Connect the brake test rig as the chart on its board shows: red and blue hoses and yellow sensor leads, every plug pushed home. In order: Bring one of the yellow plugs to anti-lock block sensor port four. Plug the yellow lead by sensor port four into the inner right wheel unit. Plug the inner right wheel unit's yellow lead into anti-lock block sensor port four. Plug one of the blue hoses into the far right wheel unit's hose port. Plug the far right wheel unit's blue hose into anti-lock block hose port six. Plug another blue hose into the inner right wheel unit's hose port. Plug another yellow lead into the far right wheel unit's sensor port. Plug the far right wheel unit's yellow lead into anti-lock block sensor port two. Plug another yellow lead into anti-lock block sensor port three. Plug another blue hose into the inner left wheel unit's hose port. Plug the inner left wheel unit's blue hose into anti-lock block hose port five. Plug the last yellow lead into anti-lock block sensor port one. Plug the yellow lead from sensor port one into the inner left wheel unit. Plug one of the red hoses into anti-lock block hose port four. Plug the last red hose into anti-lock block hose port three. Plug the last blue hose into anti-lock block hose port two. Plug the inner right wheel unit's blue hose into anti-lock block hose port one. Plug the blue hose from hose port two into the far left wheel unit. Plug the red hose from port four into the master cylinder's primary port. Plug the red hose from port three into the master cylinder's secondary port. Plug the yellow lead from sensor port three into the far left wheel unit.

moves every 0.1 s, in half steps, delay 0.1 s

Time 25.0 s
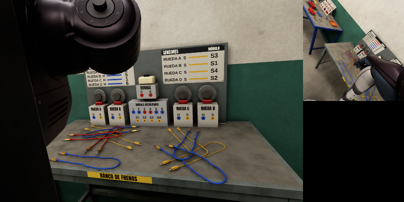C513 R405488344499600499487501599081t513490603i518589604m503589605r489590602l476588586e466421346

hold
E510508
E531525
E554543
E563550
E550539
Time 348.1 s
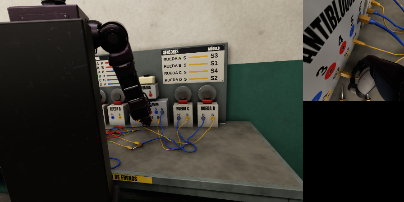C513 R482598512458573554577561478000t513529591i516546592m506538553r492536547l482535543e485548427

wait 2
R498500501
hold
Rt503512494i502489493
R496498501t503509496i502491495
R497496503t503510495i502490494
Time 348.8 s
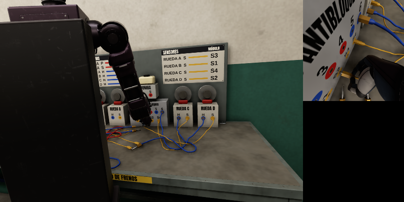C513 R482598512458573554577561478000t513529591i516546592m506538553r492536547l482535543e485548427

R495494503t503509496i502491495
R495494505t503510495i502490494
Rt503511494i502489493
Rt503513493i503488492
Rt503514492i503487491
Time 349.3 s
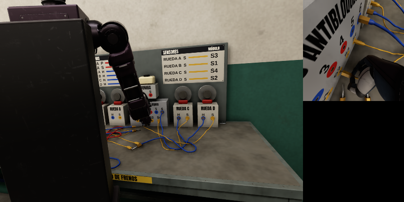C513 R481597512458573554577561478000t514529591i516546592m506538553r492536547l482535543e485548428

Ri502487491
hold
Rt503515491i503485490
R500498508t503516491
R501498510i503485489
hold
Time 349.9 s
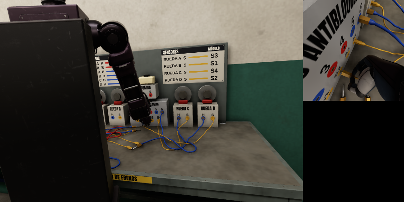C513 R481597513458573554576561478000t513529591i516546592m506538553r492536547l482535543e485548428

hold
hold
hold
hold
R499498513
R500498515
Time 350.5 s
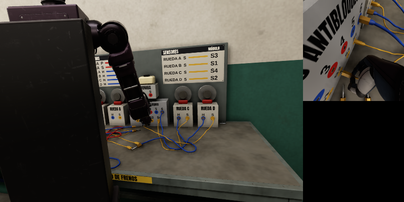C513 R481597513458573554576561478000t513530591i516546592m506538553r492536547l482535543e485547428

hold
R500496515
hold
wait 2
R502496516
R503496520
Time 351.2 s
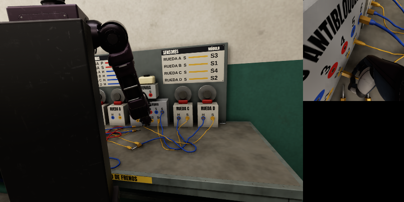C513 R481597513458573554576561478000t513530591i516546592m506538553r492536547l482535543e485547429

hold
hold
hold
hold
hold
R502496522
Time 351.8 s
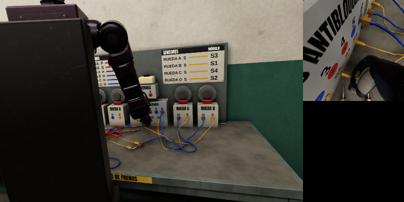C513 R482598513458573554576560478000t512530590i515546592m506538553r492536547l482535543e485547429

R502496524
R502494524
hold
hold
hold
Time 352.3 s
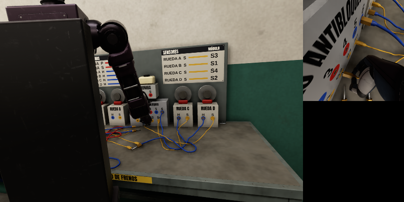C513 R482597514458573554576560478000t510531590i515547593m506538553r492536547l482535543e485547430

hold
R501496520
R500496523
hold
R500494523
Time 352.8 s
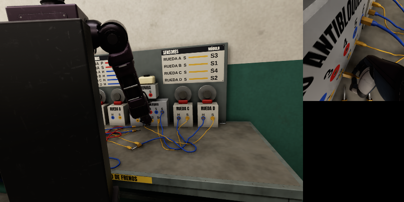C513 R482598514458573554576560477000t509531590i515547593m506538553r492536547l482535543e485547430

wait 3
R500494525
R501494527
hold
R499494527
hold
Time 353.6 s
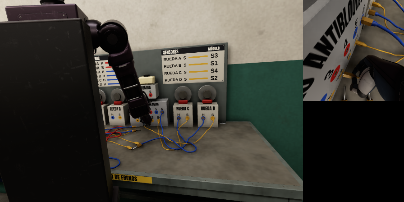C513 R482598514458573554576560477000t509531589i515547593m506538553r492536547l482535543e484546431

hold
hold
R499492529
R500492531
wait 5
R498490532
R498490533
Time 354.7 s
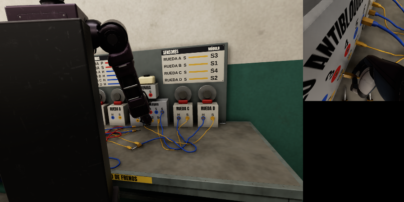C513 R482598514458573554576560477000t508532589i515548592m506538553r492536547l482535543e484546431

R498490533
hold
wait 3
R497494521
R494492516
R493494512
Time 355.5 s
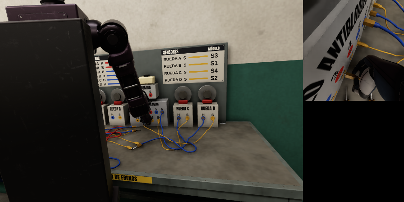C513 R482597515458573554576560477000t504532588i516548593m506538553r492536547l482535543e484546432

R494494508
R493496506
R493498506
R493498506
hold
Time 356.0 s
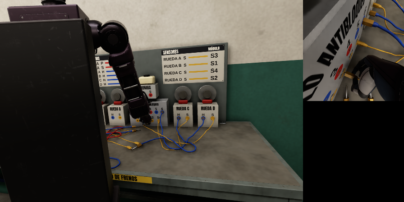C513 R482597515458573554576561478000t507531589i516548593m506538553r492536547l482535543e484547430

hold
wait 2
R495498505t504507497i501490495
R495500503t499500500i500499500
R494500502t500498500i500502500
R496502499t500496500i500504500
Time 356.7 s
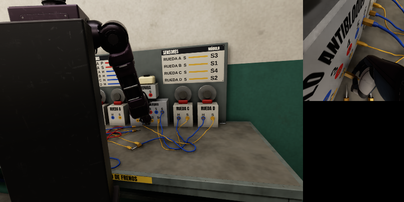C513 R481596515458573554576561478000t506531589i515548593m506538553r492536547l482535543e484547430

R495504495t503494501i500507499m500499502r500500501l500499501
R494504493t506493502i500506499m500500505r500497503l501497502
R496502493t506498501i499504498m500500506r500499504l500498504
R498502492t505500500i499500499m500500505r500497505
R498502494i500498500m500500504r500500507
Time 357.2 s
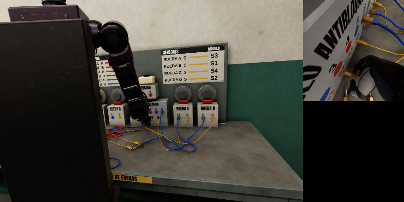C513 R481597514458573554577561478010t511524591i515556592m506537557r492534549l482533545e484547429

Rt502501500m500499504r500500507l500501503
Rr499501506
hold
Rl501499502
Rr500500501l500500501
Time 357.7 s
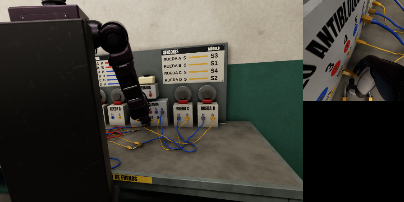C513 R481598514458573554577561478007t514525591i515554592m506536562r491534558l482534549e484547429

Rl500499501
hold
hold
R497498497r501500499
hold
hold
Rr500500498
hold
Rr500500498
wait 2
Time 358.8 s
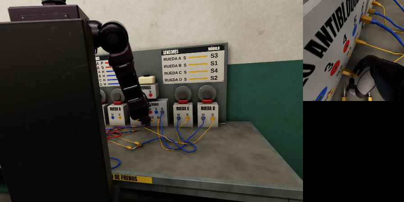C513 R481597513458573554577561478007t514526591i515554592m506536562r492534555l482533550e484547428

Rr499501499
hold
hold
hold
Rr500500501
hold
hold
Rr501499501
hold
hold
hold
hold
hold
Rr499500500
hold
Rr499500499
hold
hold
hold
hold
Rr501501500
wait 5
R499500496t500504500i500495500
Rr500499500
R501500496i500495500
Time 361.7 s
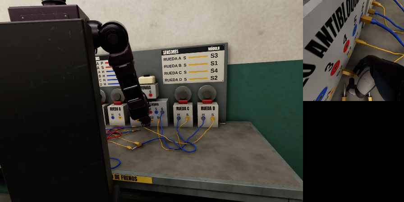C513 R480597513458573554577561478006t514526591i515553592m506536562r492534555l482533550e484548428

Rt500502500i500500499
Rt501501499i501496498
Rt501507496i502490495m500500498r500501498l501501498
Rt501509494i502488494m500500497r500500497
Rt501510494i502489494
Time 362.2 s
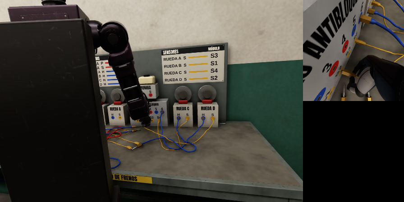C513 R481598513458573554577561478001t515529591i515549591m506536562r492533555l482533550e484548428

R498498499t501510495i502489494m500500497r500500498l500500498
Rt501511495m500500497r500500498
Ri502489494r500500498l500500498
Rt501512494i501488493m500500497r500500498l500500498
Rt501513493r500500498
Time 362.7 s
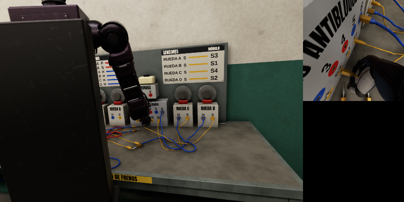C513 R481598513458573554577561478000t515530590i517547591m506537557r492534551l482533547e484548428

R496498501i503487492m500500497r500500498l500501498
R495498503t502514493
Rt502514492i503486491m500501498r499501498l500501498
R497498503t502515491i503485490
Rt503517489i504483488
